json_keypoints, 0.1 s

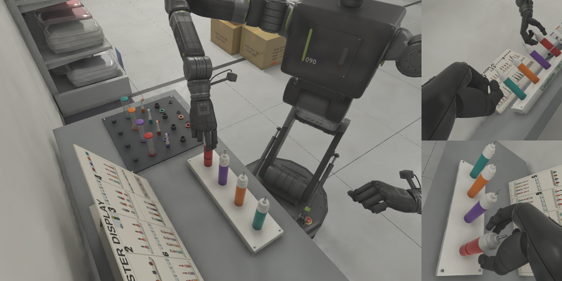R 440 -188 137, -1 -1 -100, 68 73 -1, 42, tips 15 18 125, 24 76 125, 6 75 125, -10 40 66, -22 39 59. L 387 249 117, 55 -57 -61, -25 58 -77, 0, tips 35 -65 102, 21 -42 64, 6 -40 64, -10 -38 59, -22 -37 55. Base. Camera 916 159 741, -57 -40 -72, -59 80 2
{"right": {"points": [440.8, -187.3, 257.0, 418.9, -210.9, 137.2, 461.2, -165.2, 136.7], "thumb": [14.5, 18.1, 124.5], "index": [24.2, 75.6, 125.1], "middle": [6.5, 75.2, 125.4], "ring": [-9.6, 40.5, 66.3], "little": [-21.5, 38.6, 59.4]}, "left": {"points": [320.7, 317.9, 190.2, 384.5, 255.3, 109.5, 389.4, 243.6, 125.0], "thumb": [34.8, -65.1, 102.2], "index": [20.7, -42.2, 63.7], "middle": [5.8, -39.8, 64.2], "ring": [-9.9, -37.7, 58.8], "little": [-22.1, -37.4, 54.9]}, "base": [0.0, 0.0, 0.000]}

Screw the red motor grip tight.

{"right": {"points": [441.4, -187.0, 257.0, 426.5, -215.4, 137.2, 454.9, -159.8, 136.8], "thumb": [14.6, 17.3, 124.5], "index": [24.2, 76.2, 125.5], "middle": [6.5, 75.4, 125.4], "ring": [-9.6, 40.5, 65.7], "little": [-21.4, 38.6, 59.5]}, "left": {"points": [320.8, 317.7, 190.6, 384.6, 255.1, 109.9, 389.5, 243.3, 125.4], "thumb": [34.7, -64.9, 101.4], "middle": [5.8, -39.8, 64.1], "ring": [-10.0, -37.7, 58.7], "little": [-21.7, -37.1, 54.9]}, "base": [-0.1, -0.1, 0.000]}
